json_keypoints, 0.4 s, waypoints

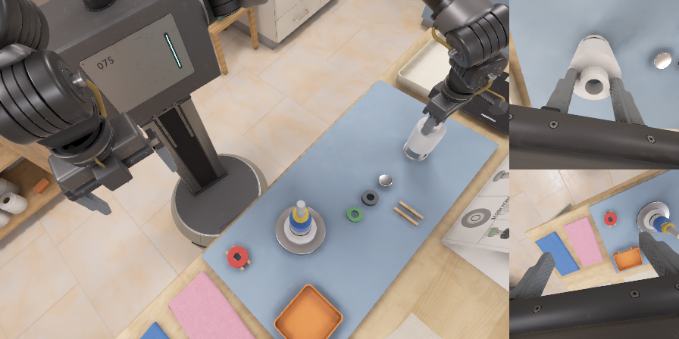R 441 -124 430, 0 0 -100, 0 100 0, 110. L 580 530 151, 0 0 -100, 0 -100 0, 44. Base. Camera 737 -41 840, -44 17 -88, 57 81 -12
{"right": {"points": [441.1, -123.7, 549.8, 441.1, -188.7, 429.8, 441.1, -58.7, 429.8]}, "left": {"points": [579.7, 530.5, 271.0, 579.6, 498.2, 151.1, 579.4, 562.6, 151.0]}, "base": [0.0, 0.0, 0.000]}

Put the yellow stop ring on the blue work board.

{"right": {"points": [441.2, -123.8, 549.7, 441.2, -188.9, 429.7, 441.2, -58.9, 429.7]}, "left": {"points": [579.5, 531.2, 279.5, 579.5, 494.2, 159.6, 579.3, 567.8, 159.5]}}
